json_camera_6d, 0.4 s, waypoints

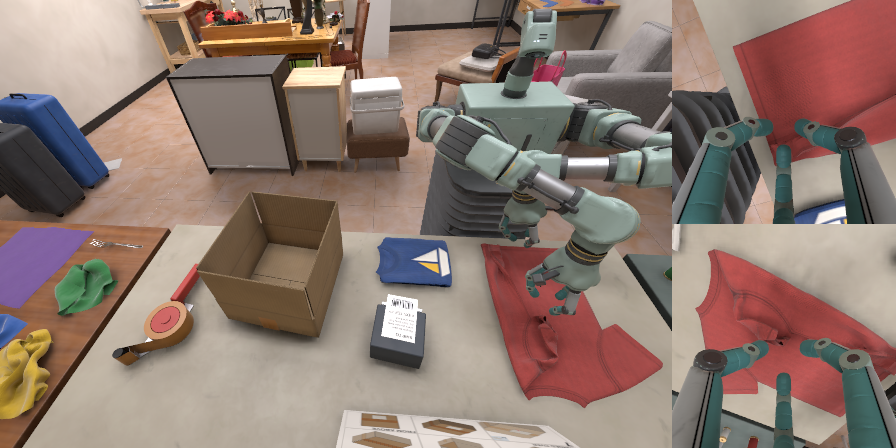R 487 171 680, 7 74 66, 18 -66 73, 41, tips 0 -28 147, 25 14 146, -25 14 146. L 529 39 845, 34 72 61, 4 63 -77, 28, tips 0 22 147, 19 -11 146, -19 -11 146. Base. Camera 1561, -7 -70 -71
{"right": {"position": [0.487, 0.171, 0.680], "rotation": [-0.982, -0.071, 0.176, 0.178, -0.664, 0.726], "gripper": 0.041, "thumb": [0.000, -0.028, 0.147], "index": [0.025, 0.014, 0.146], "middle": [-0.025, 0.014, 0.146]}, "left": {"position": [0.529, 0.039, 0.845], "rotation": [0.941, -0.285, -0.184, 0.040, 0.633, -0.773], "gripper": 0.028, "thumb": [0.000, 0.022, 0.147], "index": [0.019, -0.011, 0.146], "middle": [-0.019, -0.011, 0.146]}, "base": [0.000, 0.000, 0.000]}

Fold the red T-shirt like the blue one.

{"right": {"position": [0.505, 0.208, 0.696], "rotation": [-0.982, -0.071, 0.175, 0.177, -0.668, 0.723], "gripper": 0.040, "thumb": [0.000, -0.028, 0.147], "index": [0.025, 0.014, 0.146], "middle": [-0.025, 0.014, 0.146]}, "left": {"position": [0.463, 0.046, 0.896], "rotation": [0.761, -0.648, -0.031, 0.333, 0.431, -0.838], "gripper": 0.028, "thumb": [0.000, 0.022, 0.147], "index": [0.020, -0.012, 0.146], "middle": [-0.019, -0.011, 0.146]}, "base": [0.000, 0.000, 0.000]}
